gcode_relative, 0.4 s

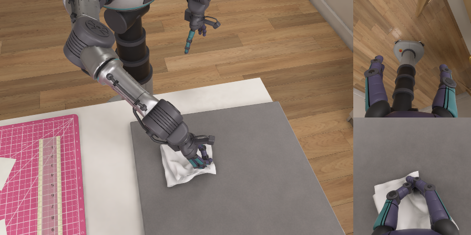R 496 -362 893, 56 21 -80, 34 -94 0, 0, tips 0 1 96, 8 -4 95, -8 5 98. L 275 -24 902, 0 0 -100, 0 -100 0, 83, tips 0 50 96, 8 -49 97, -8 -49 97. Camera 583 -679 1510, -28 51 -82, 85 52 3

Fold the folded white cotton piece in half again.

T1 G91 G1 X0.2 Y-0.2 Z1.5 A0.0 B0.0 C0.0 S41.0
T1 M100 (thumb) 0.0 -20.4 -0.3
T1 M100 (index) 0.0 18.3 -0.5
T1 M100 (middle) 0.0 17.2 -0.2
